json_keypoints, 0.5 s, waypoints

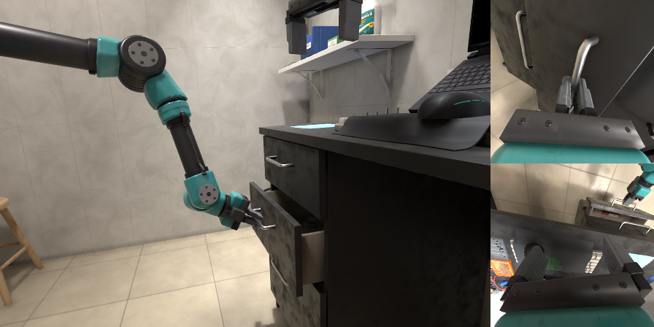R 660 -270 535, 0 0 -100, 0 100 0, 94. L 729 31 103, 80 -33 -49, 46 -18 87, 10. Camera 273 -581 428, 56 80 -20, 81 -58 -6
{"right": {"points": [660.2, -270.3, 654.9, 660.2, -327.3, 534.9, 660.2, -213.3, 534.9]}, "left": {"points": [632.7, 71.2, 162.2, 736.0, 28.6, 116.1, 722.3, 34.0, 90.1]}}

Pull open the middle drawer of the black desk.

{"right": {"points": [660.1, -270.1, 655.1, 660.1, -327.1, 535.1, 660.1, -213.1, 535.1]}, "left": {"points": [446.0, 147.1, 164.2, 546.3, 105.8, 111.9, 536.9, 109.6, 94.6]}}
